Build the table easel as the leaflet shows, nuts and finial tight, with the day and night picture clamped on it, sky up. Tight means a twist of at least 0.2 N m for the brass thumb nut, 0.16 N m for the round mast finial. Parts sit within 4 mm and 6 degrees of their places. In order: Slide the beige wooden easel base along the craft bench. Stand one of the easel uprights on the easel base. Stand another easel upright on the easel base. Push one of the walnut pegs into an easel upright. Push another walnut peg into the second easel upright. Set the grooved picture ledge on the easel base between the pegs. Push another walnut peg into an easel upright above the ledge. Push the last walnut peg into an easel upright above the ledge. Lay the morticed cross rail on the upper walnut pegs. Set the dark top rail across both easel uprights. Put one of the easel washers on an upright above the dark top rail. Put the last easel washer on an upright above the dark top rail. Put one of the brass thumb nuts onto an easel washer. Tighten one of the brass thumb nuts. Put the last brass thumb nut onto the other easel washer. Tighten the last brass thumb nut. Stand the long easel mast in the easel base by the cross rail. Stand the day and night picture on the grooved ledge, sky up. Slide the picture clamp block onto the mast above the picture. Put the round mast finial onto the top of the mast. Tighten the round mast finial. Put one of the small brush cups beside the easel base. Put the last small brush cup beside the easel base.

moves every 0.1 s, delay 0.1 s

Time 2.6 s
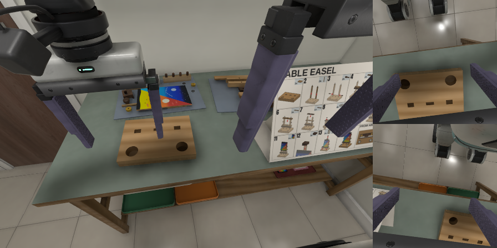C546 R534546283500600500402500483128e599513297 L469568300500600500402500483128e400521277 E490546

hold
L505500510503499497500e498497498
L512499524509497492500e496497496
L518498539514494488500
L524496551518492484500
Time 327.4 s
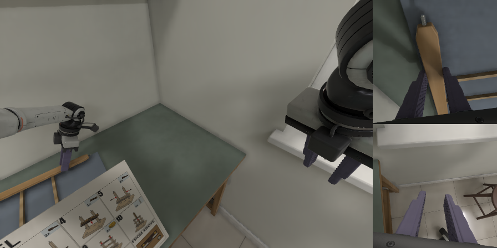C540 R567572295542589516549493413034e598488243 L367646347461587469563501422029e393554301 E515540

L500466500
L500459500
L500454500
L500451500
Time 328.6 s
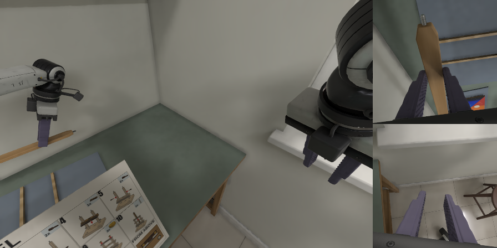C540 R567572295542589517549493413034e598488244 L367609348461587469563500423029e385539295 E515540

hold
B496500499
B489500497
B480500495
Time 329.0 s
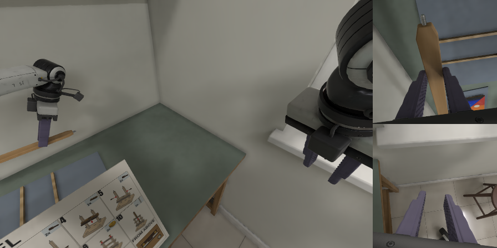C540 R567572295541590516549493413034e598488244 L367610347461587469563500423029e385539295 E515540

B472500493
B465500491
B459501489
B453501488
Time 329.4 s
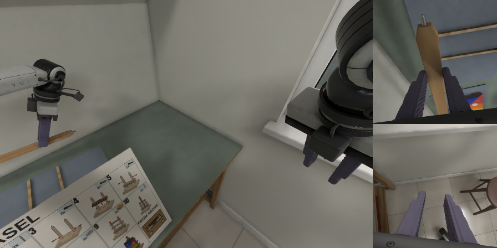C540 R567572295541590516549493413034e598488246 L367610347461587469563500423029e385539296 E515540

B447501486
B442500485
B438501484
B435501483
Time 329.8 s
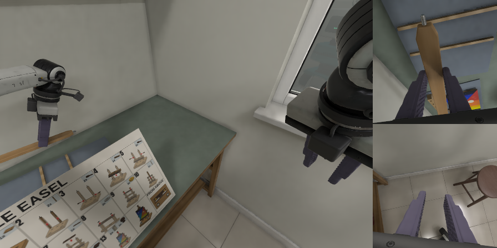C540 R567572295541589516549493413034e599488248 L367610347461587469563500423029e385539298 E515540

B432501482
B430501482
B430501481
B431501481
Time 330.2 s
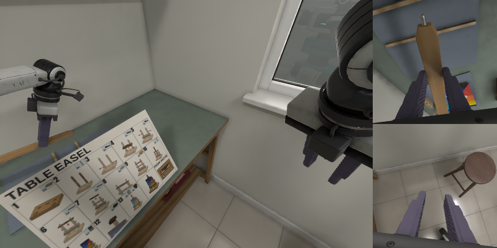C540 R567572295541589517549493413034e599488248 L367609348461587469563500423029e385539298 E515540

B432501482
B433501483
B436501484
B440501484
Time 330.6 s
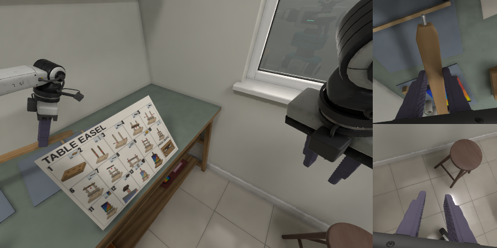C540 R567572295541589517549493413034e599488248 L367609348461587469563500423029e385539298 E515540

B445501485
B450501487
B456501489
B463500490
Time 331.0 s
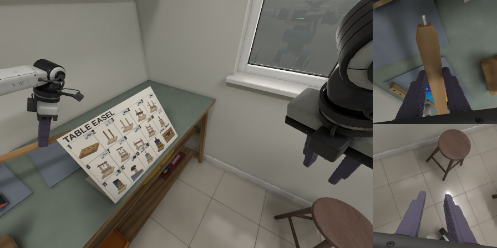C540 R567572295541589517549493413034e599488247 L367609348461587469563501423029e385539297 E515540

B470500492
B478500494
B485500496
B493500498
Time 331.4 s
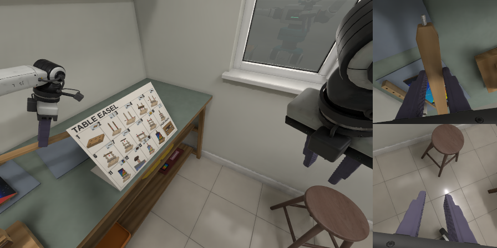C540 R567572295542589517549494413034e598488245 L367609348461587469563501423029e385539296 E515540

B499500502
B501500509
B501500517
L499500499 B501500525
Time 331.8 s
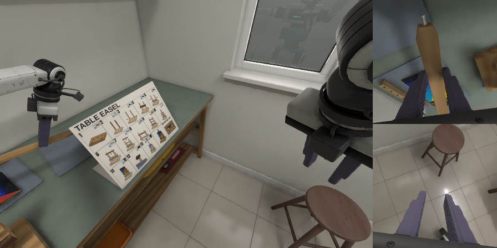C540 R567572295541590517549493413034e598488243 L367609347461587469563500423029e385539295 E515540

L499500499 B501500532
R499500501 L499500499 B501500539
B502500546
B502500552
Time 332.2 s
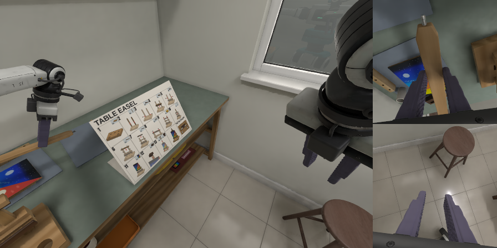C540 R566572295541589516549493413034e598488242 L367610347461587469563501423029e386539296 E515540

B503500558
L500500499 B503500564
L499500499 B503501569
B504501572
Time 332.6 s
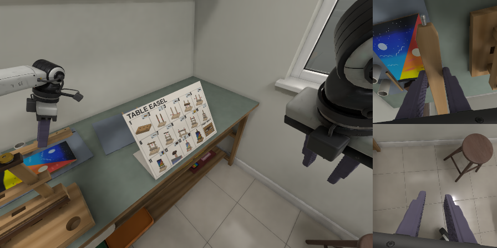C540 R566572295542589516549493413034e598488241 L367610347461587469563501423029e387539297 E515540

B504500575
B504500578
R500500500 B504500581
B504500582
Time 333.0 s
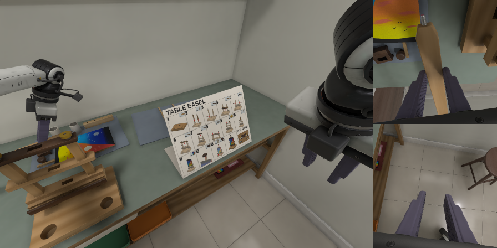C540 R566572295542589516549493413034e598488240 L366610347461587469563500423029e387539297 E515540

B504500582
B504501581
B504501580
B504500578
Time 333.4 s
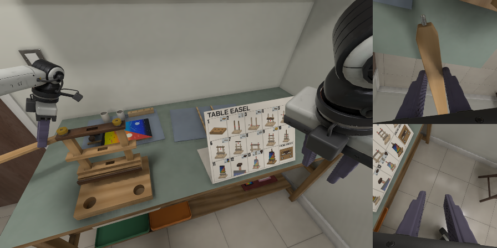C540 R566572295542589516549493413034e598488241 L366610347461587469563500423029e387539297 E515540

B504500576
B503500572
B503500568
B503500563
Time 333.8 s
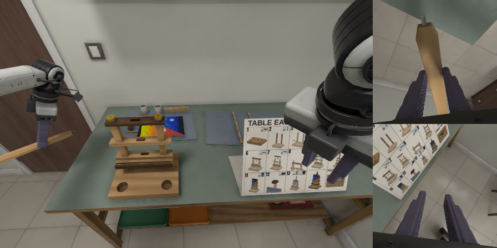C540 R566572295542589516549493413034e598488241 L366610347461587469563500423029e386539297 E515540

B503500558
B503500552
R501500499 B502500546
L501499501 B502501539
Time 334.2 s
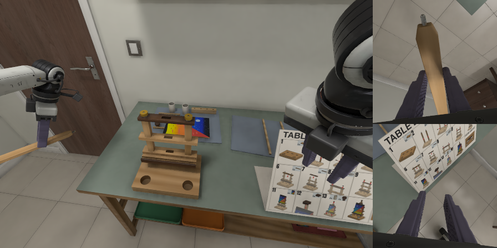C540 R566572295542589516549493413034e598488242 L367610347461587469563500423029e386539296 E515540

B502500532
B501500524
B501500517
R501500499 L501499500 B500500509
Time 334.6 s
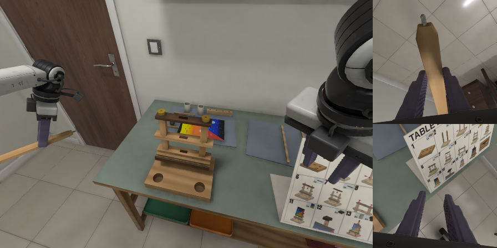C540 R567572295542589516549493413034e598488243 L367610347461587469563500423029e385539295 E515540

hold
hold
hold
hold
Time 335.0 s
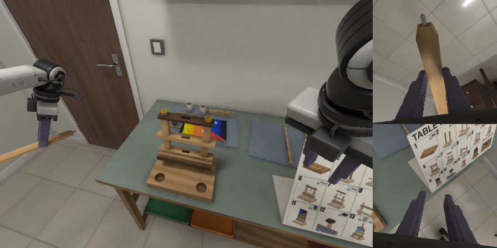C540 R567572295541589517549493413034e598488244 L367609347461587469563500423029e385539295 E515540

L500500500
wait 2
L511487503503499498500
L524474507507497495500
L534463510511496493500
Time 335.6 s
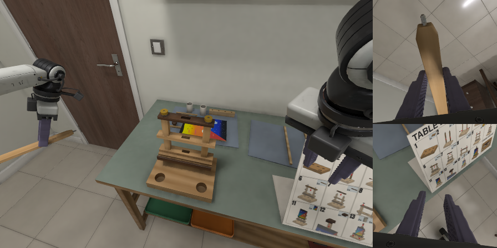C540 R567572295542589516549493413034e598488243 L369608348463588470564501423029e384538294 E515540

L540456511513495492500
L543453512513495491500
L544452512513495491500
L544452513513495491500
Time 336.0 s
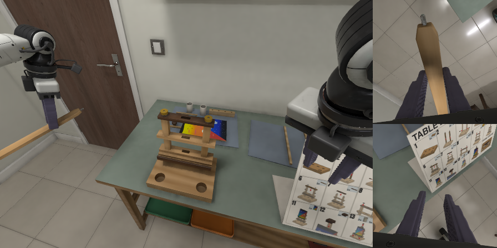C540 R567572295542589516549493413034e598488244 L385589353475596486570507429029e382533291 E515540

L543452513514495491500
L543452512514495491500
L544452512513495491500e507482501
L546453511513495491500
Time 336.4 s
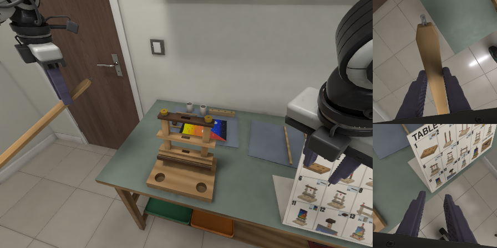C540 R567572295542589516549493413034e598488244 L405568358489599506576512437029e383528290 E515540

L547454508514495491500
L549456505515495491500
L551458502515495490500
L552460499515495490500
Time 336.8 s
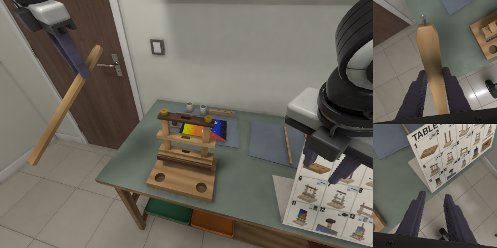C540 R567572295542589516549493413034e598488244 L426548362502596527583514446029e387520291 E515540

L554462497515495490500
L555465494515495490500e508485500
L556466491515495490500e510483500
L556467489515495491500
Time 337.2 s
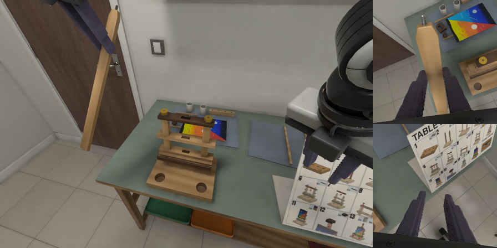C540 R567572295542589516549493413034e598488244 L449531361512586549589512456029e390515292 E515540

L556468489515495491500
L556468489515495490500
L555468488514495490500
L554468488514495490500e530475502
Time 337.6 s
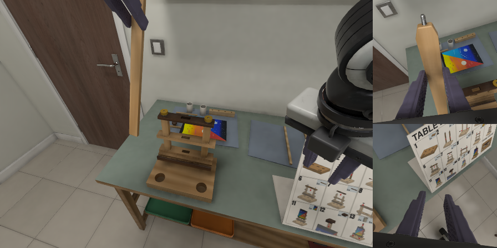C540 R567572295542589516549493413034e598488244 L474517356519570569594508466029e398507294 E515540

L551470489514495491500
L540482491511496493500
L526494494507498495500
L511500498
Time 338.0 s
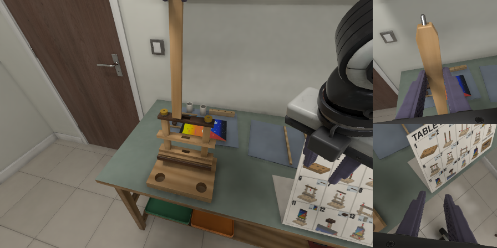C540 R567572295542589517549493413034e598488244 L496505351521553582597501474029e411497295 E515540

L502501500501500499500
hold
hold
hold
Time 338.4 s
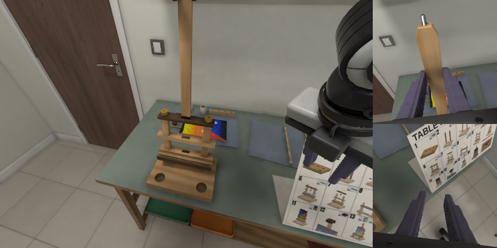C540 R567572295542589517549493413034e598488244 L499505351522549584597500475029e413497295 E515540

L500501501501500501500
L500502501501499501500
L500503501
L500504500
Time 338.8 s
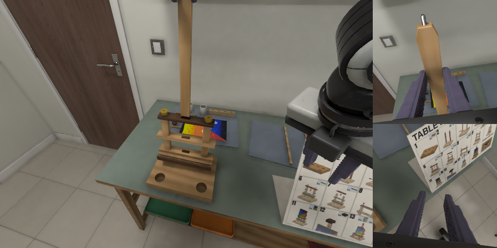C540 R567572295541589517549493413034e598488244 L499506351521549585597501476029e413497296 E515540

L500506500
L500506500
L500505500
L500500500500500500500
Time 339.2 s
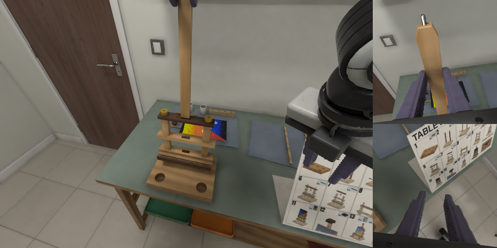C540 R567572295541589517549493413034e598488244 L499507351521548585597501476029e413497296 E515540

hold
hold
hold
hold
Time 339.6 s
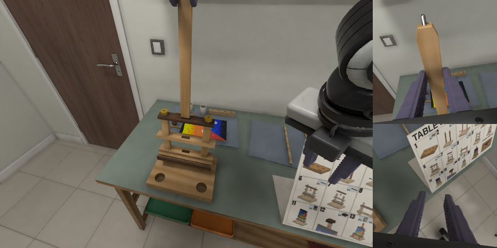C540 R567572295541589517549493413034e598488244 L499507351521548585597501476029e413497296 E515540

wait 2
L500501500
L500503500
L500505500
L500507501
L500509502
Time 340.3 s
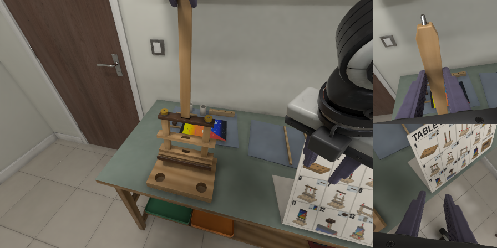C540 R567572295542589517549493413034e598488244 L499507351521548585597501476029e413497296 E515540

L500500501
hold
hold
L500500500
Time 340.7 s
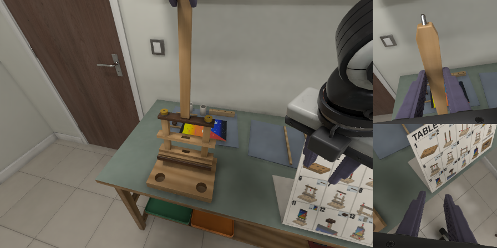C540 R567572295541589517549493413034e598488244 L499507351521549585597501476029e413497296 E515540

hold
hold
L500496501
L500492501
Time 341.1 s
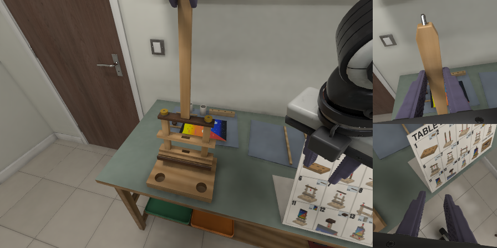C540 R567572295541589517549493413034e598488244 L499508351521549585597500476029e413497296 E515540

hold
L500498499
hold
L500499500
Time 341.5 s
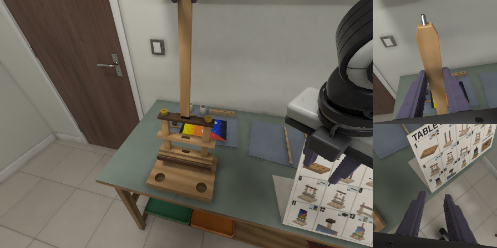C540 R567572295541589517549493413034e598488244 L499506351521549585597501476029e414497296 E515540

hold
L501500500
L501501501
L501503501
L501504500
L500505500
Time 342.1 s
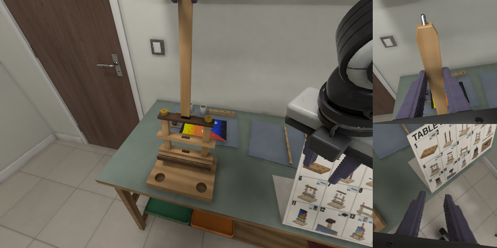C540 R567572295541589517549493413034e598488244 L499506351521549585597501476029e414497296 E515540

L500505500
L500505500
L500507500499500500500
L500500501499500500500
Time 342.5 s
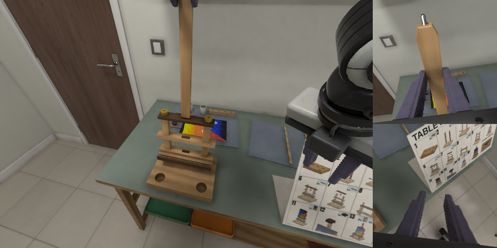C540 R567572295541589517549493413034e598488244 L499507351521548585597501476029e413498297 E515540

hold
hold
hold
hold
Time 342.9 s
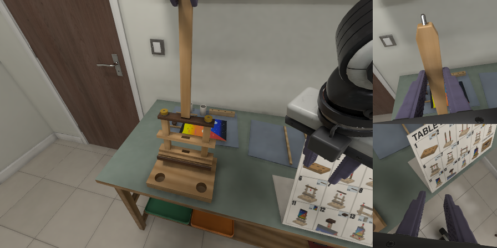C540 R567572295541589516549493413034e598488244 L499507351521549585597501476029e413498296 E515540

hold
L500501500
L500503500
L500505500
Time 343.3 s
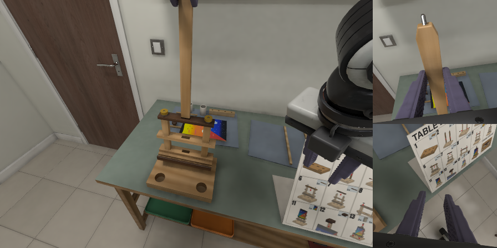C540 R567572295541589517549493413034e598488244 L499507351521548585597501476029e413498297 E515540

L500507501
L500508501
L500500501
hold
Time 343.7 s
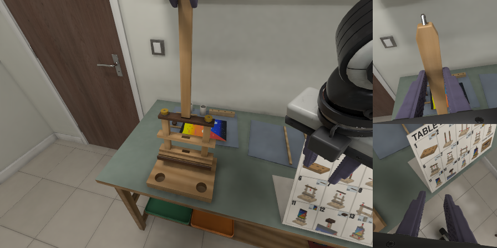C540 R567572295541589517549493413034e598488244 L499507351521547586597500476029e413498297 E515540

hold
L500501500
hold
hold
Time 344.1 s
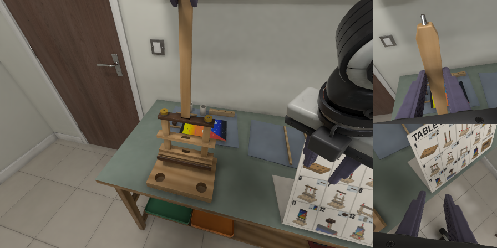C540 R567572295542589517549493413034e598488244 L499507351521548585597500476029e413498297 E515540

hold
L500503501
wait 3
L500504501
L501504501
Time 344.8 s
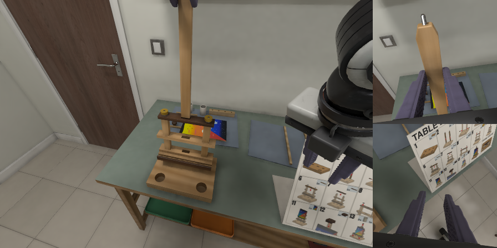C540 R567572295541589517549493413034e598488244 L499507351521548585597500476029e413498297 E515540

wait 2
L500504501
L499504500
L498504501
hold
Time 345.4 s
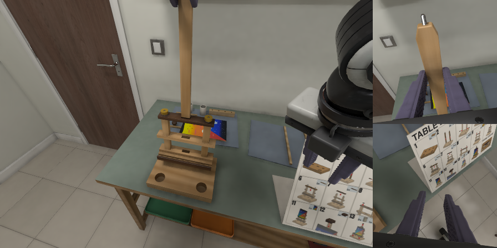C540 R567572295541589517549493413034e598488244 L499507351521547585597500476029e413498297 E515540

L500504503
hold
L501504502
L502504502
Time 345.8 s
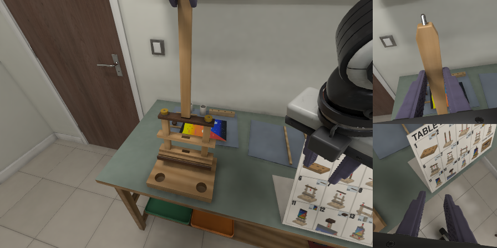C540 R567572295541589517549493413034e598488244 L499507352521548585597500476029e413498297 E515540

hold
hold
L502504500
hold
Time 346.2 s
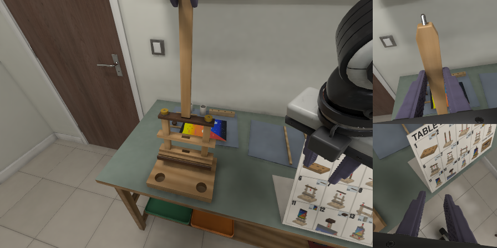C540 R567572295541589517549493413034e598488244 L499507352521548585597500476029e413498297 E515540

L501504499
hold
L500504499498500500500
hold
